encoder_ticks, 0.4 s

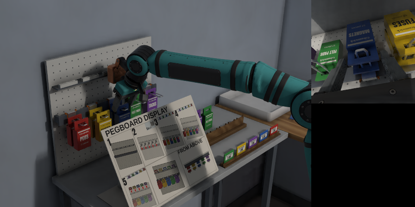R joints -28 10 80 -11 62 21, 793 340 1063, 49 7 -87, -16 99 -1, 63. Camera -416 1041 1672, 75 -53 -40, -57 -82 0
1735,2164,2957,1925,2752,2288,63

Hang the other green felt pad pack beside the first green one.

1747,2128,2953,1935,2788,2267,63
